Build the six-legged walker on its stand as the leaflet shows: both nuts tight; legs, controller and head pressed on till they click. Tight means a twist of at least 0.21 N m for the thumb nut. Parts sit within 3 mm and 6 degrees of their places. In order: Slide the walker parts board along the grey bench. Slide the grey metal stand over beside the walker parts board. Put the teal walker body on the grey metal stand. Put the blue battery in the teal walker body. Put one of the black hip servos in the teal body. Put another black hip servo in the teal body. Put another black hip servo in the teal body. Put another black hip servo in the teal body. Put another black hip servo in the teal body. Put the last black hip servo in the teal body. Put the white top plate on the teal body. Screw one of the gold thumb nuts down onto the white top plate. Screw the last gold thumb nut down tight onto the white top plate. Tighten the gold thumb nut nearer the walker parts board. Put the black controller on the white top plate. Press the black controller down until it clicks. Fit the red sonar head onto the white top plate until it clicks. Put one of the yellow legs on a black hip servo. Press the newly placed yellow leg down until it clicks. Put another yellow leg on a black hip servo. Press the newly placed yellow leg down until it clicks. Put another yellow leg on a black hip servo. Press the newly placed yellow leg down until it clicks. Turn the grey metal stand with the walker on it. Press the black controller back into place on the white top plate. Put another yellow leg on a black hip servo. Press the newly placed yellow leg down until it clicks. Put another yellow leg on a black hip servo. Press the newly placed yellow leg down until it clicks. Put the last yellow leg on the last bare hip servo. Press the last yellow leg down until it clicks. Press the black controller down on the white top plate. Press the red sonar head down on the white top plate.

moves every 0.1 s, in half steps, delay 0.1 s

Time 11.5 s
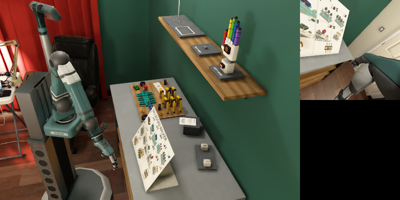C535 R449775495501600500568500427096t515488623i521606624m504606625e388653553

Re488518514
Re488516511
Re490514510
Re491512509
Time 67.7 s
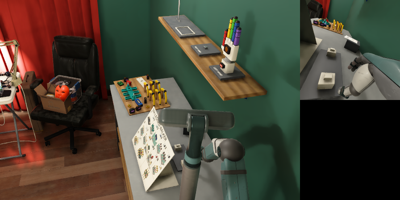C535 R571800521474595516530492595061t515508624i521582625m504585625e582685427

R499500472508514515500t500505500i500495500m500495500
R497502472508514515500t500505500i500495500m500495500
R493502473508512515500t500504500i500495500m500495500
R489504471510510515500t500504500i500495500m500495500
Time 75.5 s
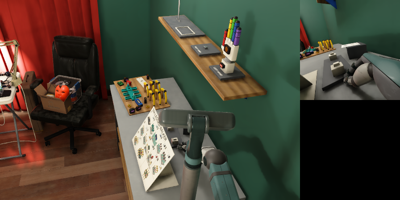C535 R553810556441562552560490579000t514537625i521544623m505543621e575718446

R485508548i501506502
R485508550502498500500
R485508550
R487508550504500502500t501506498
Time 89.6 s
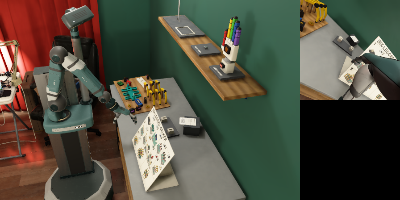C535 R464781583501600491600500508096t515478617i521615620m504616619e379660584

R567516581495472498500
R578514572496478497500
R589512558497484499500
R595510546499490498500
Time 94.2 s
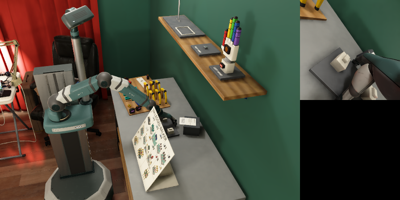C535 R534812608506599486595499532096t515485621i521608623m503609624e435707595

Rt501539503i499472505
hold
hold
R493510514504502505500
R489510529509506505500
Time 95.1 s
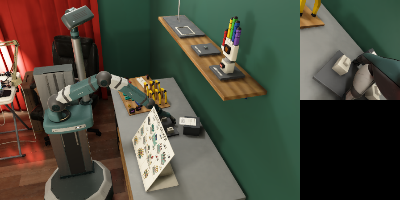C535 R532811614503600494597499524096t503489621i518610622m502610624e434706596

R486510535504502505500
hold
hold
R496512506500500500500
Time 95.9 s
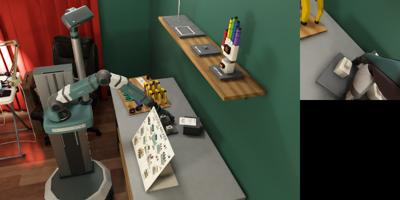C535 R530811619502600497597499522096t503490622i520610622m504610624e433705599

R448512511504504503500
R437510512505504502500
R434510509505506502500
R435510506506508504500
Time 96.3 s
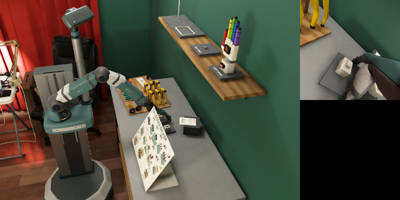C535 R522811621501600500598499520096t501495622i521614621m505615623e430700599

R436510506507508506500
R437508503508510503500
R437508503508510503500
R436508501507510506500
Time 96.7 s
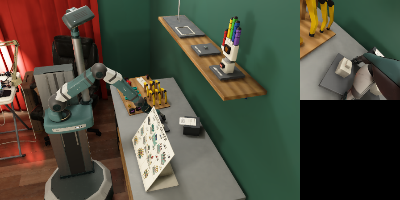C535 R512811623501600505599498515096t500496622i522614621m506616622e426694600

R443508500507510506500
R453508498507508506500
R467508496
R481508491502504504500
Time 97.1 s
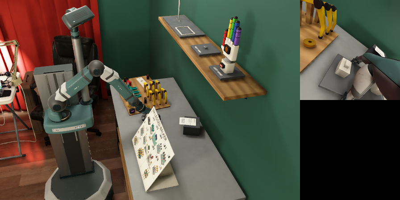C535 R504811625500600509599499511096t501496622i523614621m506616622e423690601

R487508491
hold
hold
R471508494504506503500
R453508498506508504500
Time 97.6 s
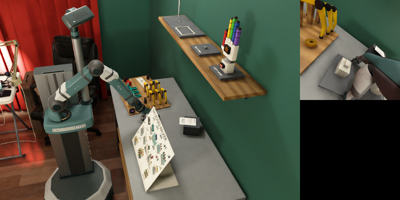C535 R503811625500600510599499511096t502496622i523614621m506616622e422689601

R438506496509512505500
R435506493511514504500
R438506491513516505500
R441506488513518505500
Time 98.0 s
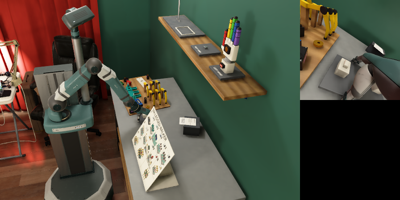C535 R495811626500599515600499506096t501496622i524614621m506617622e419686601

R446506488511516504500
R452506487509514505500
R465506488506510504500
hold
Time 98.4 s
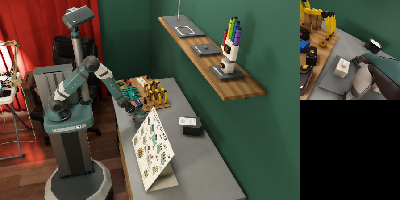C535 R486811627501597523600499497096t502496622i524613621m506617622e416683601

hold
hold
hold
R493506481500504504500t510531501i496468507
R494506474497504504500
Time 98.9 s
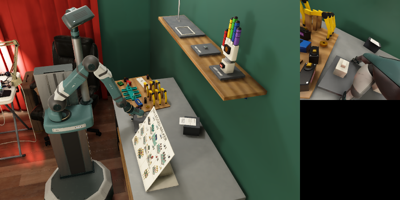C535 R485811627501597524600499496096t504495623i524613621m507616622e416682601

R496506469
R497506466498506505500
R498504468t504531501
Rt506532501i494468507
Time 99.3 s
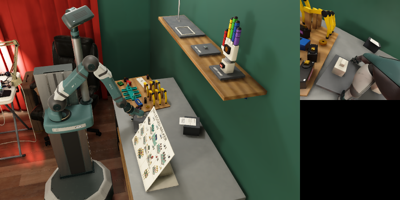C535 R485811625501598522600500497096t510495623i527613621m509616622e416682600

hold
R498504477502506504500
hold
R498504481
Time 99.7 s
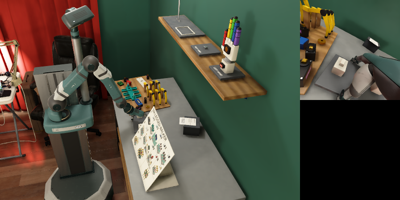C535 R485811624502598521600499497096t512493623i528612622m509615623e416682600

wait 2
Rt501516502i496485505m498489502
Rt500501500i499500500m500500501
Rt500498500i500502499m500502499
R499504483t499496499i499503497m499504497
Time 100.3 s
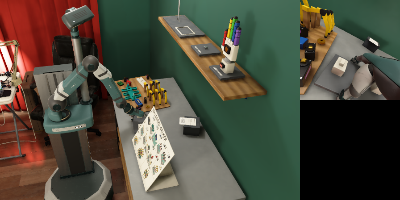C535 R485811623501598521600500496096t512493623i529613621m510616623e416682599

Rt500491497i498509493m498507493
Rt499483492i496508493m496507492
R500500496t500484491i494505495m495504494
Rt503493496i495496502m496497501
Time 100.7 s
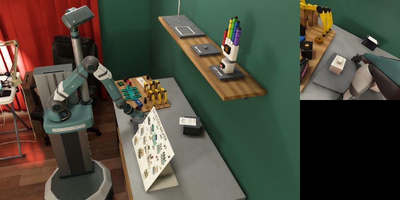C535 R484811621500598522600501494096t512483620i527621615m508623616e416682599

R500490500t503501500i497494505m498493505
R500472504499498498500t503503502
R500454509t501504502i499495504m500494504
R501446511499496498500t500502501i499493504m500500499
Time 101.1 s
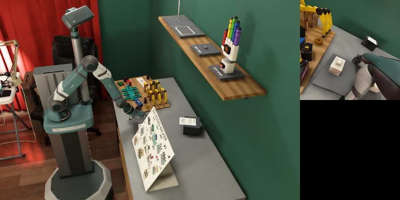C535 R484809622501598522600501495096t515476617i522618618m504619618e414681598

R502440508i500492504
R500432504t500501501i500492504m500503498
R499434503t500503501i500494503
R499448503t500503502i500495503
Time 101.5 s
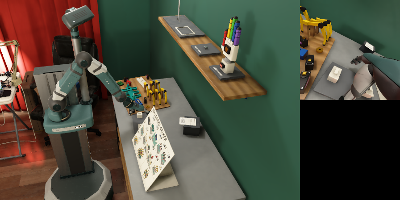C535 R485796623501598521600500497096t515479618i521609622m504619618e406673597

R501466502t500503502i500496502
Ri500496502
R500496500t500505503i500495501
Rt500505503
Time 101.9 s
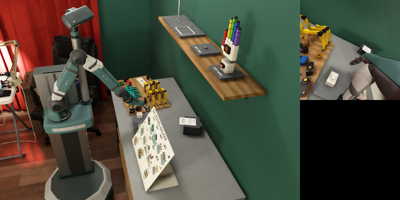C535 R485788623501598522600500497096t515482620i521603625m504619618e400670596

Rt500506503
Rt500506502
Rt500505502
Rt500505501i500504498
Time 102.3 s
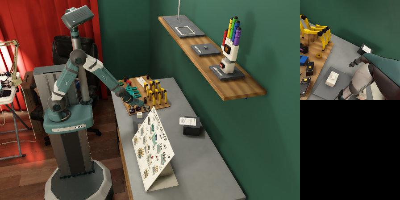C535 R485788623501598522600500497096t515488623i521595627m504619618e400670596

Rt500506501i500506498
Rt500503500i500508497
Rt500500499m500496501
Rt500498500i498508498m499476502
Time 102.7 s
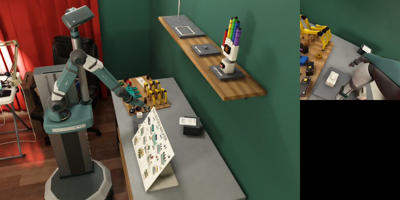C535 R485788623501598522600500497096t515494624i521597627m504619618e400670596

Rt500496500i496507498m500439486
Rt500494499i495506498m502435466
Rm503456459
Rt500497499m502483471
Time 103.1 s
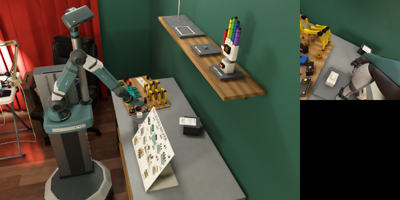C535 R485788623501598522600500497077t515491624i517605624m504561605e400670596

hold
Rm500498495
hold
hold
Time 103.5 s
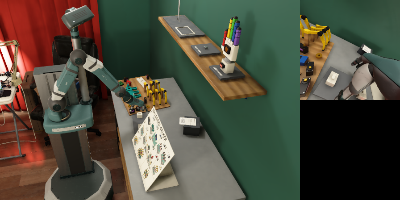C535 R485788623501598522600500497072t515488623i515606624m506544575e400670596

B497500507
B492500520
R499500503 B485500535
R498500505499500498500 B480499549
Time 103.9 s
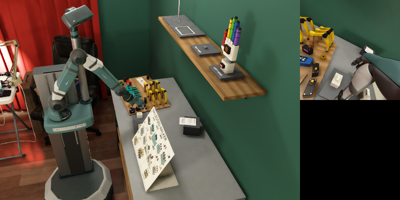C535 R483788630500598522600500500072t515488623i515606624m506544575e400670598

B475499561
B472498567
R500500500500500500500 B470498572
B469498573
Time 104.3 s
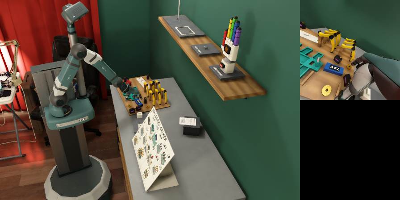C535 R471788664497598522598499519072t515488623i515606624m506544575e396670616

B470498570
B473498564
B477499554
B482499542
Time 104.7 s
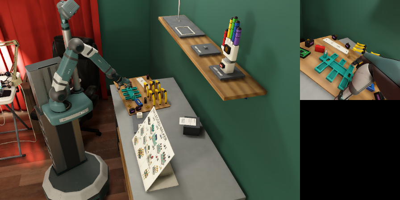C535 R452788698492598520592499539072t515488623i515606624m506544575e388670636

R500498498 B488499529
R500498498 B495500514
R502500496
hold
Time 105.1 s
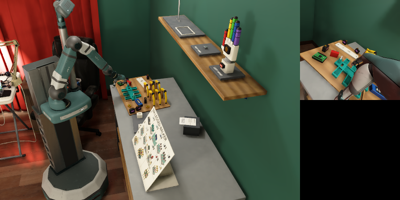C535 R443788709491598520589499545072t515488623i515606624m506544575e382670644

hold
hold
hold
hold
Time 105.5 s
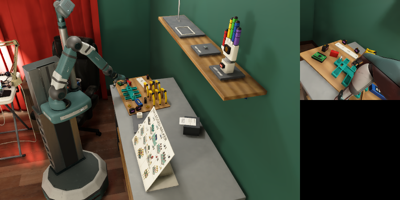C535 R444788709491598520589499545072t515488623i515606624m506544575e383670644

R500500500t500502501i500497501
R504502500498496498500t500509502i500489502
R512504503494490494500t500509501
R518506505490486491500t500511501i500493501
R522508503489482489500t500503500i499496500
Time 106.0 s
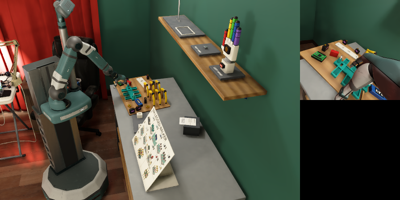C535 R445789709492598517588498548061t515494624i515596626m506544575e383671645

R524508503487480487500
R528510506485478487500i500498500
R530510508485476485500t500499499
R530512506483474485500t500503500
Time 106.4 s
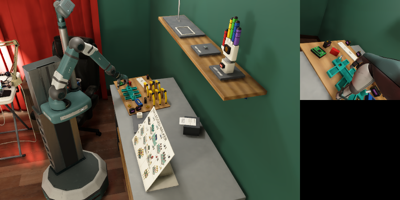C535 R450791710499600507580496561055t515498625i515592626m506544575e387673647

R530512504483474485500i500497500m500500499
R530512506485476485500t500512501i500488500m500500497
R528510506485476485500t500502500i500497500m500500499
R526510505485476485500t500499499i500505499m500500501
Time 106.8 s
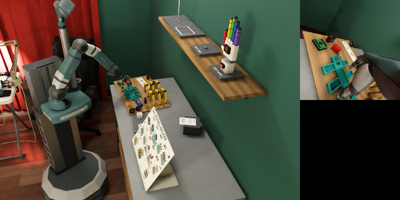C535 R457793711510599495566497575049t515502625i515588626m506544574e391677650

R522512503487478487500i500508500
R520512503489484489500
R512520503494490494500
R504524500498496498500
